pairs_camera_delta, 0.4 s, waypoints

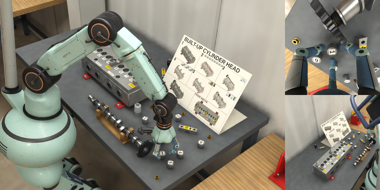R 82 233 1527, 0 78 62, 52 -53 67, 46, tips 0 -31 147, 27 16 147, -27 16 147. Base. Camera 1988, 1 -78 -62

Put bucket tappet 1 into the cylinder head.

position x=+0 y=+4 z=+3 rotation rx=+0.0 ry=+0.1 rz=-0.1 grip=-10 thumb thumb_x=+0 thumb_y=+5 thumb_z=+0 index index_x=-5 index_y=-3 index_z=+0 middle middle_x=+5 middle_y=-3 middle_z=+0 | base forward=+0 left=+0 turn_left=+0.0
